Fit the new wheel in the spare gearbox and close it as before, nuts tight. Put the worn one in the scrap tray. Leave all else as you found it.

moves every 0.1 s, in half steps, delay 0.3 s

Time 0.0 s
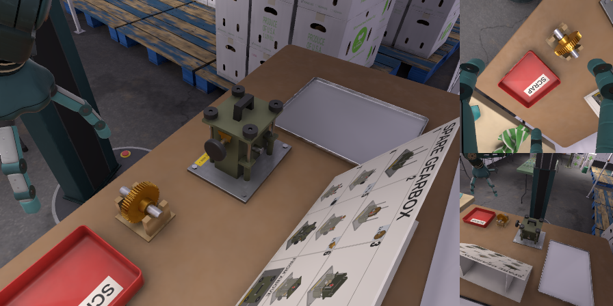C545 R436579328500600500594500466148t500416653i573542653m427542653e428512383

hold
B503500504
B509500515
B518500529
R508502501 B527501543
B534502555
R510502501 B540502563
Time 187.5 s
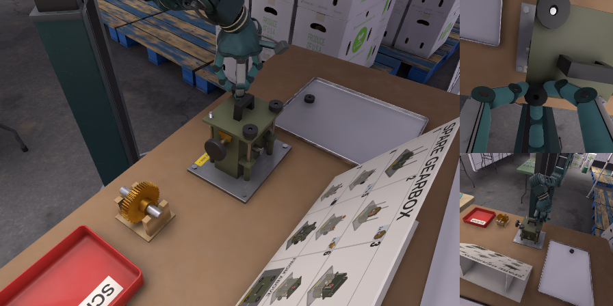C545 R505601405500600500418500443025t500479651i518510652m483510651e456556451

Rt500494500i505503499m497502499
Rt500492500i508505499m492504500
Rt500493501i508505500m491505500
Ri505503501m494503501
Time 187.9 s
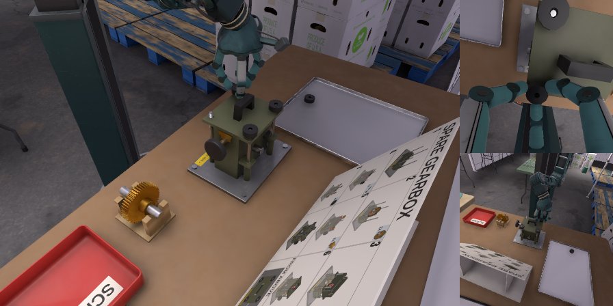C545 R505600406500600500418500443031t500476652i521512652m480512652e456556450

Ri501501501m498501501
R498500500t500499500
R498500500500502500500
R498504500500516500500
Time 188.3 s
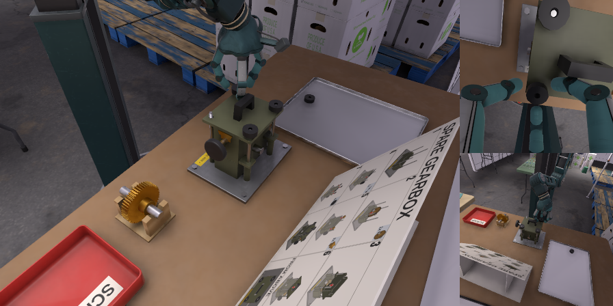C545 R505600406500600500418500443048t500469653i529517653m472516652e456556450

R500508500500534500500
R500506500500560500500
R500502500498584500500
R500500502498594500500
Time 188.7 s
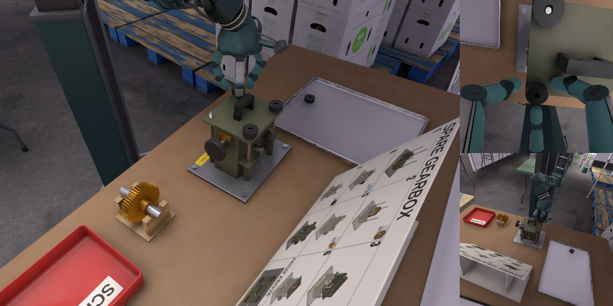C545 R505601406500600501411500454048t500468652i528516653m472516653e455556453

R500498502500596500500
R500498500500596500500
R502500500498588500500
R502500502498554498500
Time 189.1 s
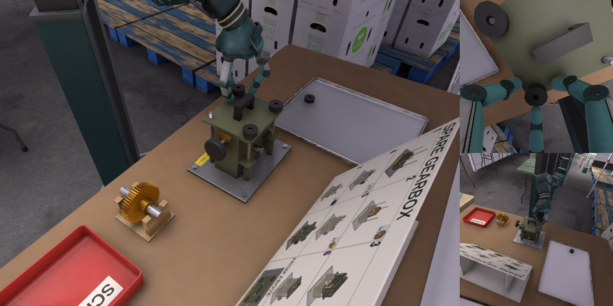C545 R505601406500600501402499521048t500468652i528516653m472516653e450558461

R502498502498518498500
hold
R498500500
Rt500503500i497498500m503498500
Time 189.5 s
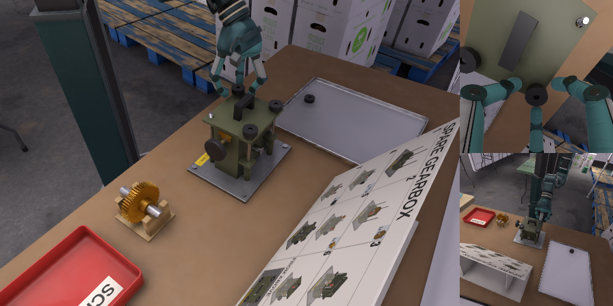C545 R505601406501600500420501560048t500468652i528516653m472516653e448558465

Rt500508500i492496500m507496500
Rt500512500i489494500m511494500
Rt500504500i497498500m503498500
Rt500511496i485491493m515491493
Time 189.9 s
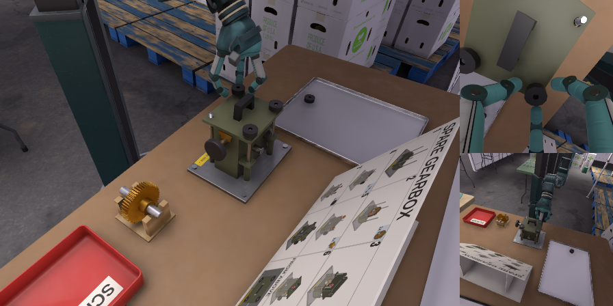C545 R505601406500600500420501559042t500471652i525515653m475515653e448558465

Rt500523487i471483480m529484480
R500500500t500526485i468482477m531482478
Rt500526485i469482477m530483478
R500498502500498500500t500527485i468481476m532481476
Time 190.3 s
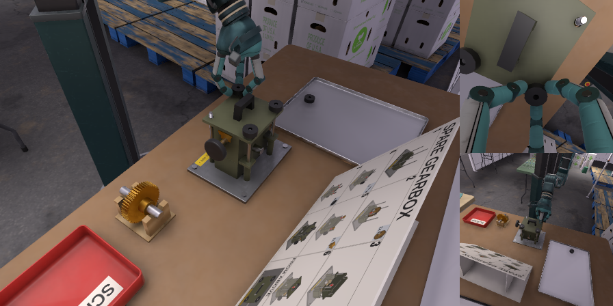C545 R505601406500600500420500559025t500478652i518510651m483510651e448558465

R500494502500484500500
R500490500500468500500t500528483i466480473m534480473
R500490502500450500500t500532479i462478467m538478467
R500490502500434500500t500535476i459477462m541476462
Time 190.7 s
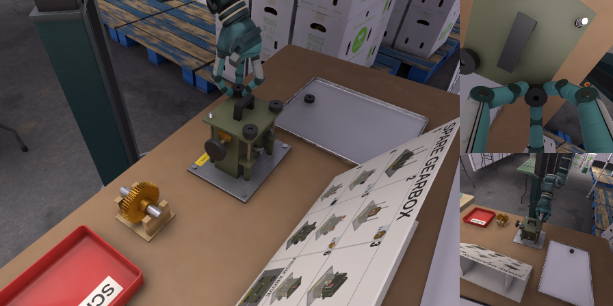C545 R505601406500600500417500555024t500479651i517510651m483510651e448558464

R500490502500428500500t500536474i458476459m542476459
R498490504500428498500
R500490504502428498500t500536475
R500490502502428500500
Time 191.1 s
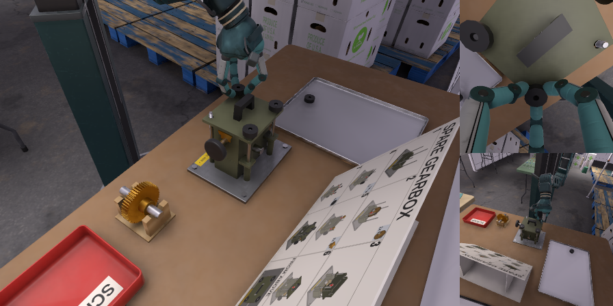C545 R505601405499600500401499513023t500480650i517510651m483510650e450558461

R498490502500428500500
R498490504500434500500
R498490504502458500500
hold
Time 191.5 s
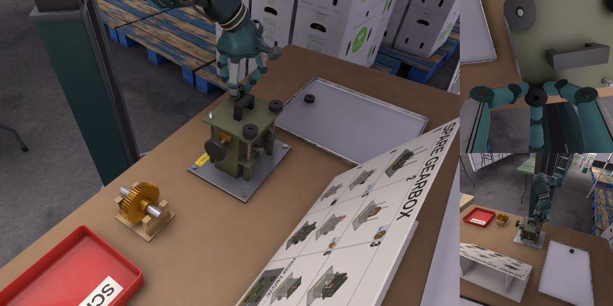C545 R505601405500600500409500460023t500480650i517510651m483510650e454556454

R498490502
hold
Rt500528483i465480472m535480472
Rt500510495i486492493m514492493
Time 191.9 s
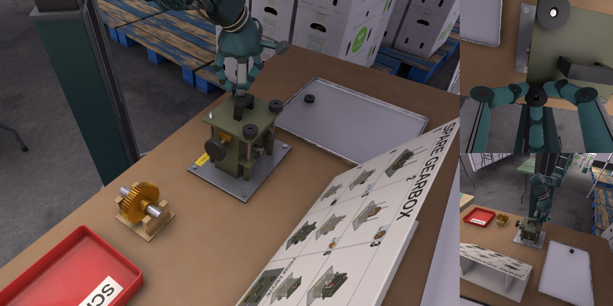C545 R505601405500600500418500443023t500480650i517510651m483510650e456556451

Rt500499500i500500501m500500501
Rt500499500i501500500m499500500
Rt500499500i501501499m499501499
Rt500498500i501500499m499501499
R498500502500500500500t500494500i505503499m495503500
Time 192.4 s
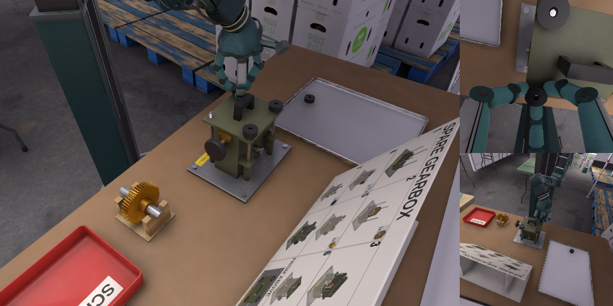C545 R505600405500600500418500443027t500478651i519511652m481511652e456556450

Rt500491501i508505500m493504501
Rt500493501i508505500m493504501
Ri505503501
Ri501501501
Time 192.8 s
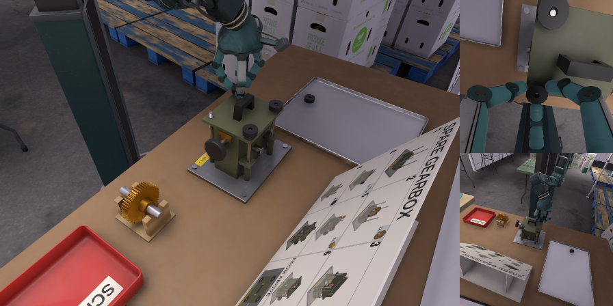C545 R505600406500600500418500443035t500474651i522513651m478513651e456556451

hold
R500502500500502500500
R500504498500516500500
R500506498500534500500
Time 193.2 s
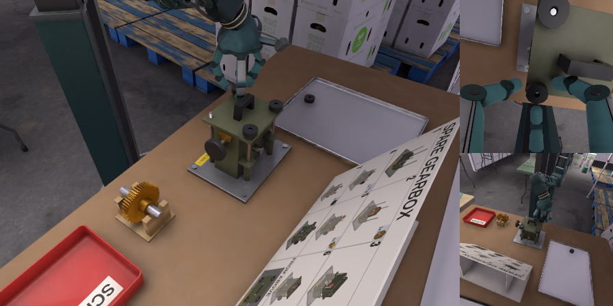C545 R505600406500600500418500443047t500469652i528516653m473516652e456556451

R500504500500560500500t500499501
R498502500500584500500
R500500502498594500500
R500500502498596500500
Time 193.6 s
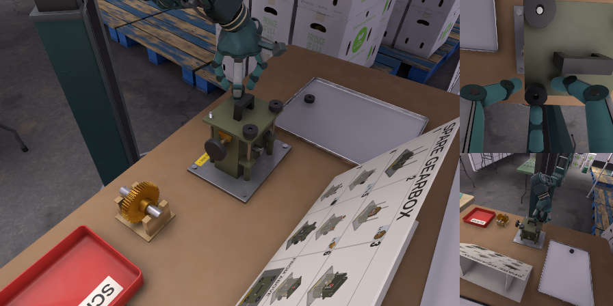C545 R505601405500600501406500467047t500468652i528516653m473516652e454557454

R500500502498596500500
R502500500498588500500
R502500500498554498500
R502500500500518498500
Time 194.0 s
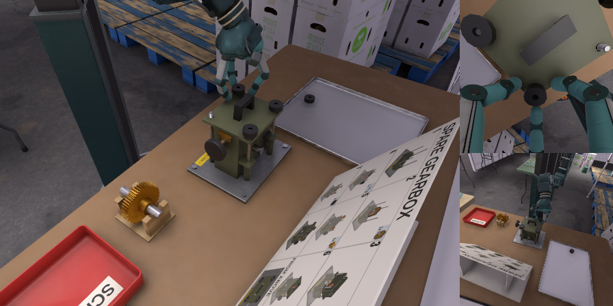C545 R504601406499600500408499538048t500467653i528516653m473516652e449558463

R500500502
R498500502500500500500
hold
R500500500t500504500i497498500m502499501
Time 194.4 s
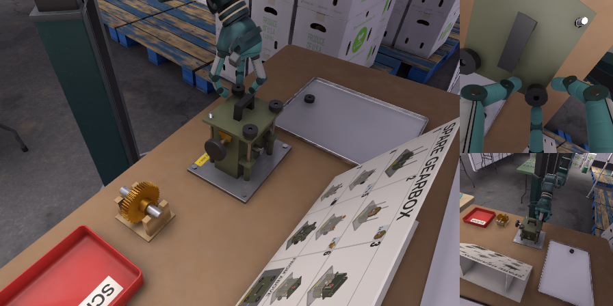C545 R505601406500600500420500559048t500467653i528516653m473516652e448558464

Rt500509500i492496500m507496501
Rt500513500i489494500m510494500
Rt500505498i494497498m506497498
Rt500519492i478487488m523487488
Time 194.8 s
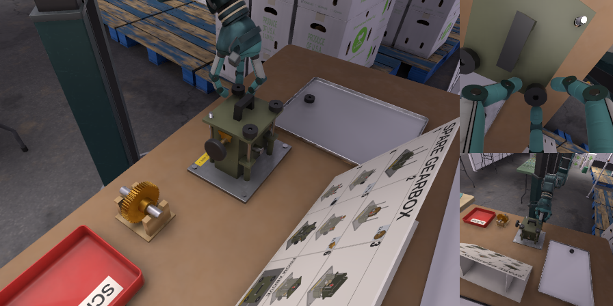C545 R505601406501600500420500559042t500471653i525515653m474515653e448558465

Rt500530482i466480473m535480473
Rt500533480i463479470m538478469
Rt500528484i467481476m533481476
R498496500500498500500m533481475
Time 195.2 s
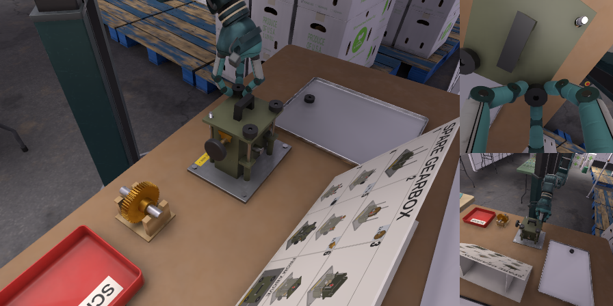C545 R505601406500600500420500559024t500480651i517510651m482510651e448558465

R498492500500484500500i467481475
R498490500500468500500t500530482i465480473m535480473
R498490500500450500500t500533478i462478467m538478467
R498490500500434500500t500537474i459476461m541476461
R498490500500428500500t500538472i457475458m543475458
